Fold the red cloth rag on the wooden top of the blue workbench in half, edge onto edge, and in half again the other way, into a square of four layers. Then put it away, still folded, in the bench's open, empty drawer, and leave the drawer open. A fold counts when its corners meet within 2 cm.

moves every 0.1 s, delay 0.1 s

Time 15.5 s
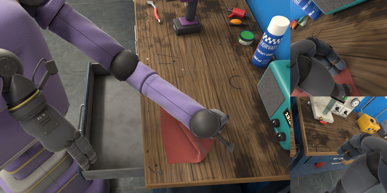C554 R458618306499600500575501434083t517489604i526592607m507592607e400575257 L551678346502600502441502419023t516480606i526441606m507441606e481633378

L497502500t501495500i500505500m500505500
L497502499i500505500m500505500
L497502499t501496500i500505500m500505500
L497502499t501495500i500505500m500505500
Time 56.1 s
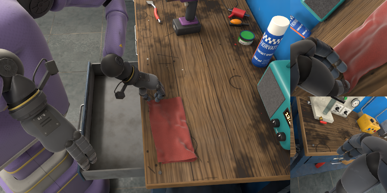C554 R459618306499600500575501434083t517489604i526592607m507592607e400575257 L501677379514599501401514490012t516473605i526445606m507445606e466622451

Lt501502501
hold
hold
L501503501t502503501
L504503501
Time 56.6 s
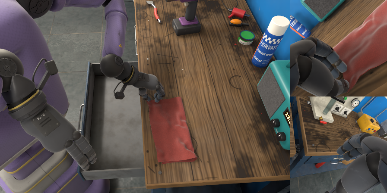C554 R459618306499600500575501434083t517489604i526592607m507592607e400575257 L501677379514599501401514490012t516473605i526445606m507445606e466622451

L505503501t502503501
L505503502
L504504502t503499500
Lt503497500
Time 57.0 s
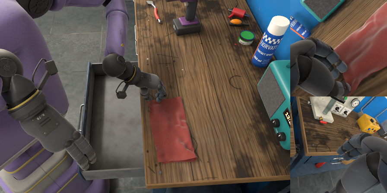C554 R458618306499600500575501434083t517489604i526592607m507592607e400575257 L503677379513599501401513490018t516479606i526445606m507445606e467621451

Lt503496499
Lt503495499
L500504501t503494499
L500503501t503495499
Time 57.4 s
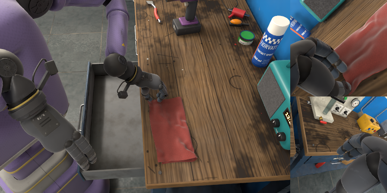C554 R459618306499600500575501434083t517489604i526592607m507592607e400575257 L503677379513599501401513490016t517476606i526445606m507445606e467621451

L501501501t502495500
L501500501
L501500501
L501500501
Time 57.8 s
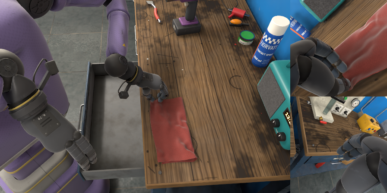C554 R459618306499600500575501434083t517489604i526592607m507592607e400575257 L504677379513599501401513490011t519472606i526445606m507445606e467621451

Lt500501500
Lt499501500
Lt499502500
L498499500
L498496501t498502500
L498492501t498502500
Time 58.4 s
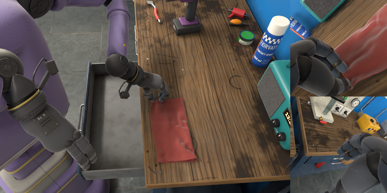C554 R459618306499600500575501434083t517489604i526592607m507592607e400575257 L505677379513599501401513490012t518473605i526445606m507445606e467621451

L500487500500500502500
L501485500500500505500
L502483500499500507500
L502483501499500507500
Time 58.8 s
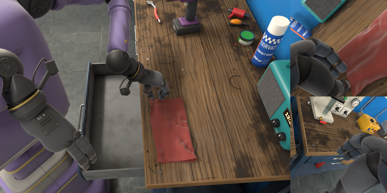C554 R459618306499600500575501434083t517489604i526592607m507592607e400575257 L505672379508600501401508490014t517475605i526445606m507445606e470616451

L501489500500500505500
hold
hold
hold
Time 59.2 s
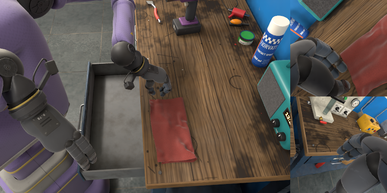C554 R459618306499600500575501434083t517489604i526592607m507592607e400575257 L506669379502600501401502489014t516475605i526445606m507445606e471613451

L499497496500505500500t500507500i500493500m500493500
L500497490500509500500
L502496486500513500500
L502496483500516500500
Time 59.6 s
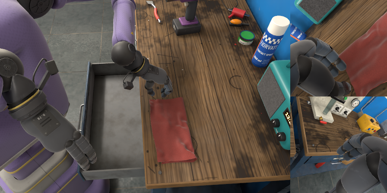C554 R459618306499600500575501434083t517489604i526592607m507592607e400575257 L506668377502600501400502496023t516479606i526440607m507440607e471613451

L502496481500517499500
L502496481500517499500
L503496481500518500500
L503496480500518500500
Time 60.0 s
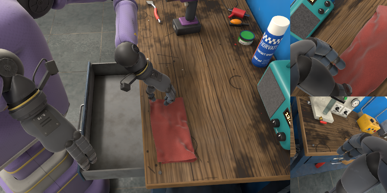C554 R459618306499600500575501434083t517489604i526592607m507592607e400575257 L508667368503600500403503524027t516481605i526438607m507438607e473614449

L502496481500517500500
L502495481500517500500
L503495481500518500500
L502496480499518500500
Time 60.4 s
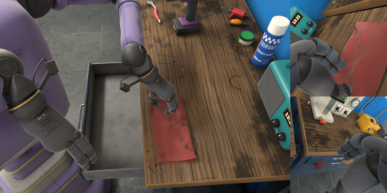C554 R459618306499600500575501434083t517489604i526592607m507592607e400575257 L510666360502600499413502549027t516481605i526438607m507438607e475615446

L502496480499517500500
L502496481500517500500
L502495481500518500500
L502496481500518500500
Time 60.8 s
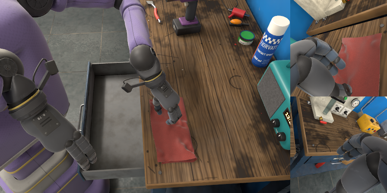C554 R459618306499600500575501434083t517489604i526592607m507592607e400575257 L511665351501600498428502570027t516481605i526438607m507438607e478618441

L503496481500517499500
L503495481500517499500
L502495481500518500500
L502496481500518500500
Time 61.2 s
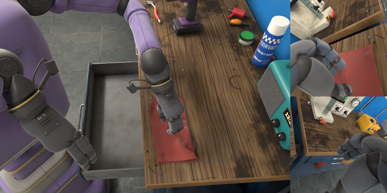C554 R459618306499600500575501434083t517489604i526592607m507592607e400575257 L513664343501600498449502586027t516481605i526438607m507438607e481620435

L502496480500517500500
L502495481500517500500
L502495482500517499500
L502496483500516499500
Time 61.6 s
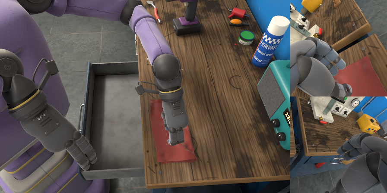C554 R459618306499600500575501434083t517489604i526592607m507592607e400575257 L515663335500600498473502596027t516481605i526438607m507438607e484622426

L501497486500513500500
L500497490500509500500
L499497495
hold
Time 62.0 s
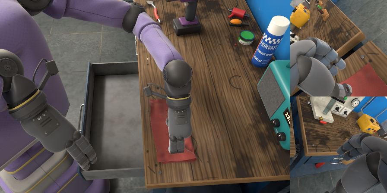C554 R459618306499600500575501434083t517489604i526592607m507592607e400575257 L516662329500600497490503599027t516481605i526438607m507438607e486623420

hold
L500510499
L500521497
L499524496
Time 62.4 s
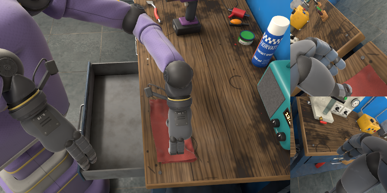C554 R459618307499600500575501434083t517489604i526592607m507592607e400575257 L516664329500600497490503599027t516481605i526438607m507438607e486624420

L499520497
L500516499e499504496
L499514500
L499512500
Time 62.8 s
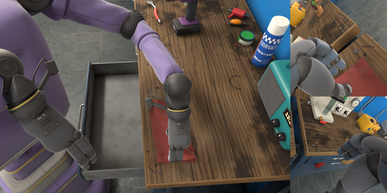C554 R459618306499600500575501434083t517489604i526592607m507592607e400575257 L516675328500600498489502599027t516481605i526438607m507438607e484628418

L498511499
L498507500
hold
hold
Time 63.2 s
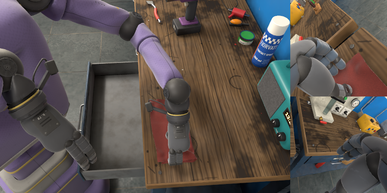C554 R458618307499600500575501434083t517489604i526592607m507592607e400575257 L516678328500600497489503599028t516482605i526438606m507438606e484629417

Lt501500500
Lt501495500i500505500m500505500
hold
L499503500i500505500m500505500
Lt500496500i500505500m500505500
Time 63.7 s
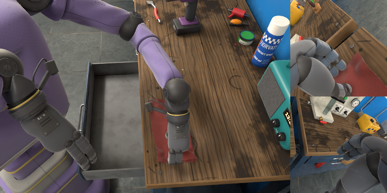C554 R459618306499600500575501434083t517489604i526592607m507592607e400575257 L516678328500600497489503599021t516479605i526442606m507442606e484629417

L498503501t500496500i500505500m500505500
Lt500496500i500505500m500505500
Lt500495500i500505500m500505500
Lt500495500i500505500m500505500
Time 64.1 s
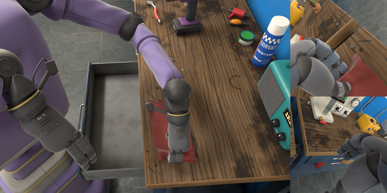C554 R459618306499600500575501434083t517489604i526592607m507592607e400575257 L516678328500600497489503599013t516477606i526448606m507448606e484629417

Lt501495500i500505500m500505500
Lt501494500i500505500m500505500
Lt501494500i500505500m500505500
Lt501493500i500505500m500505500
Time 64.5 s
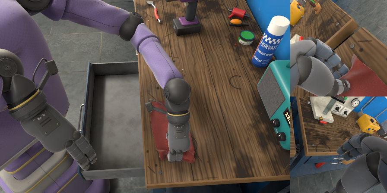C554 R459618306499600500575501434083t517489604i526592607m507592607e400575257 L516678328501600497489503599003t516473606i526454606m507454606e484629417

Lt501498499i500505500m500505500
Lt501489496i500506497m500504498
Lt503474490i500515491m500509495
Lt505463482i500521485m500513493
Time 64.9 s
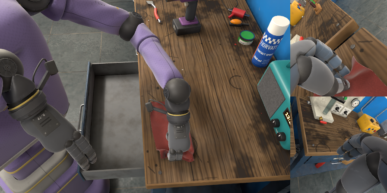C554 R459618306499600500575501434083t517489604i526592607m507592607e400575257 L516678327501600497489503599000t516471606i526457607m507457607e484629417

Lt506462480i500523484m500514493
hold
L497504503m500514492
L497504504
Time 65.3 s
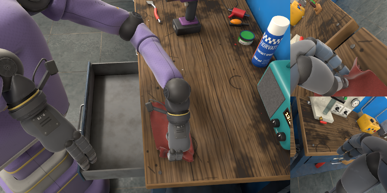C554 R459618306499600500575501434083t517489604i526592607m507592607e400575257 L516678328501600497489503599000t516469606i526456607m507456607e484629417

L497504505i500524483
L497504505t506463479
L497504505
L498504505
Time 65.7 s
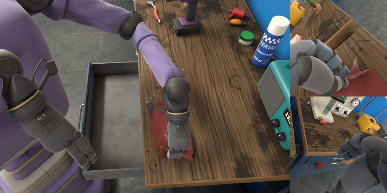C554 R459618306499600500575501434083t517489604i526592607m507592607e400575257 L516678329501600496489504599000t516469606i526456607m507456607e484628419

L498504505
hold
hold
hold
L497491507500501500500
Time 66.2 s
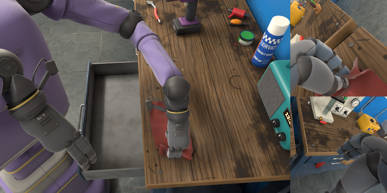C554 R459618306499600500575501434083t517489604i526592607m507592607e400575257 L516678329500600496489504599000t516469606i526456607m507456607e483628419

L497478512499501500500
L497466515497500499500
L496462517497500499500
L495463522493500499500
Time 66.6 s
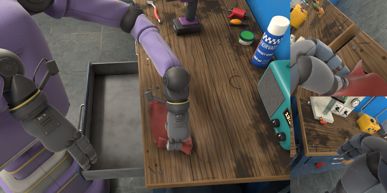C554 R459618307499600500575501434083t517489604i526592607m507592607e400575257 L515668334501600494490506599000t516469606i526457607m507456607e484622428

L495468528489500500500
L495477533487500500500
L494485534487501499500
L495495529488501498500
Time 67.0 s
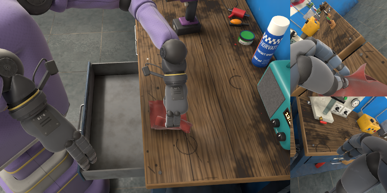C554 R459618307499600500575501434083t517489604i526592607m507592607e400575257 L514656346502598478490522597000t516469606i526457607m507456607e479608445

L496503522490500499500
L497508519491500500500
L497509518491500499500e491494511
L496513518491500499500
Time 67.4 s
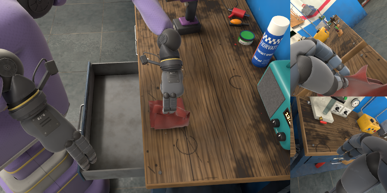C554 R459618306499600500575501434083t517489604i526592607m507592607e400575257 L513657355503594465491535593000t516468606i526457607m507457607e475602451

L496518519492500499500
L496522519493500499500
L497523516495500499500
L497523512496501500500
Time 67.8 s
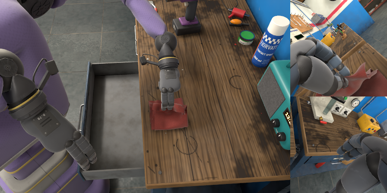C554 R459618307499600500575501434083t517489604i526592607m507592607e400575257 L512665363505589454491546588000t516468606i526457607m507457607e467611456

L497521509497501500500
L497513505
L498504502
L498499500500500500500
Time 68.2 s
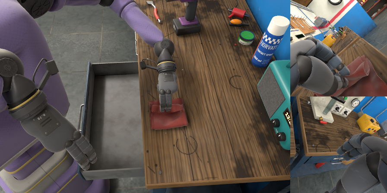C554 R459618306499600500575501434083t517489604i526592607m507592607e400575257 L512674367505587450491550586000t516468606i526457607m507457607e461622455

L498499500
hold
hold
Lt504472486i500516489m500508495
Lt502496497i500496497m500491499
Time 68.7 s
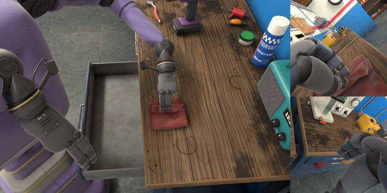C554 R459618306499600500575501434083t517489604i526592607m507592607e400575257 L512674367505587450491550586000t516468606i526456607m507456607e461622455

Lt501517500i500479500m500480500
Lt501523500i500476500m500477500
Lt500523501i500479500m500480500
Lt500511500i500490500m500490500
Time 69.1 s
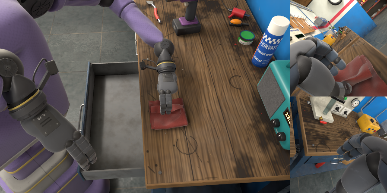C554 R459618306499600500575501434083t517489604i526592607m507592607e400575257 L512674367505587450491550586038t517486606i526433607m507433607e461622455

Li500497500m500497500
Lt500501500
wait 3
Lt500501500
L499497500503500500500
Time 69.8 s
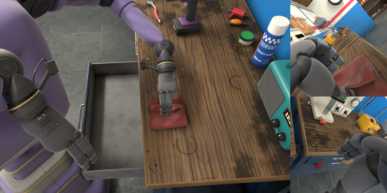C554 R459618306499600500575501434083t517489604i526592607m507592607e400575257 L512674367505587450491550586044t517489606i526430607m507430607e461622455

L499496500508500501500
L498496498514500501500e526461499
L498495497517500501500e532453494
L498494499518500501500
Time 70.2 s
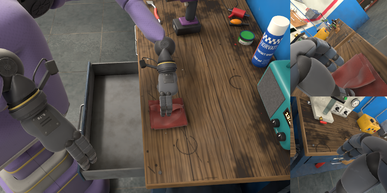C554 R459618307499600500575501434083t517489604i526592607m507592607e400575257 L511673366503593464491536593045t517490606i526430607m507430607e467613455

L498494500518499502500
L498494500518499502500
L498495500517499502500
L499497500515499501500
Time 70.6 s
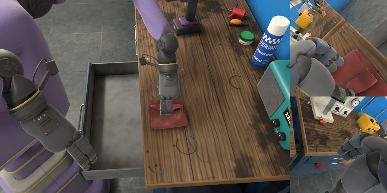C554 R459618306499600500575501434083t517489604i526592607m507592607e400575257 L511672367501599489490511599045t517490606i526430607m507430607e476599451

L499497499511500501500
L499497499507500501500
hold
hold
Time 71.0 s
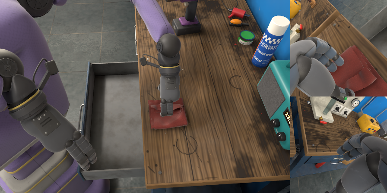C554 R459618306499600500575501434083t517489604i526592607m507592607e400575257 L511671367499600504490496599045t517490606i526430607m507430607e477603449

L498504502t500502500i500498500m500498500
L498508504t500504500i500496500m500496500
L498509508
L498507511
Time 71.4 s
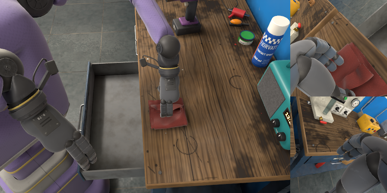C554 R459618306499600500575501434083t517489604i526592607m507592607e400575257 L511674369499600504490496599051t517493606i526427607m507427607e477603449

L497503513500500499500t500501500
L497500515
L497499516
L497499516
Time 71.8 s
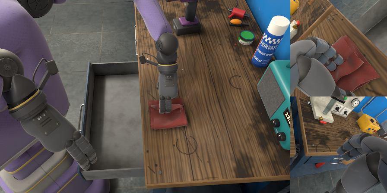C554 R459618306499600500575501434083t517489604i526592607m507592607e400575257 L511676375500600504490496599052t517494606i526426607m507426607e477596451

L497498516
L497498516
L497499516
L496499516
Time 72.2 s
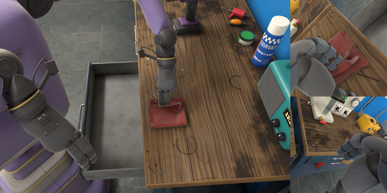C554 R459618306499600500575501434083t517489604i526592607m507592607e400575257 L510676382500600504490496599052t517494606i526426607m507426607e477587452

L496499517
L497499516
L498498516
L497496516
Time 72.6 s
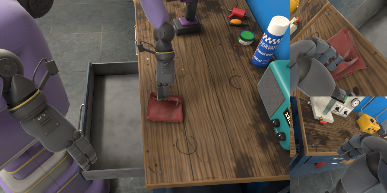C554 R459618306499600500575501434083t517489604i526592607m507592607e400575257 L509676389500600504490496599052t517494606i526426607m507426607e476581452

L497489513
L497481508499500500500
L499477496
L500477484498500500500
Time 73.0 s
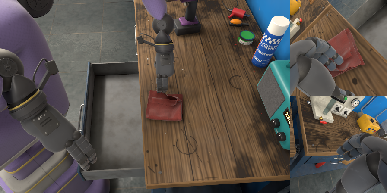C554 R459618307499600500575501434083t517489604i526592607m507592607e400575257 L509669391500600503490497599052t517494606i526426607m507426607e474574453

L501480473497500500500
L501482467497500500500e510502490
L501485469498500500500
L501488477498500499500
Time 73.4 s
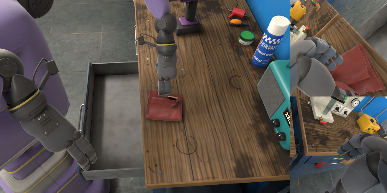C554 R459618306499600500575501434083t517489604i526592607m507592607e400575257 L510662379500600499490501599052t517494606i526426607m507426607e477573450

L500493488
L499496496499500500500
hold
hold
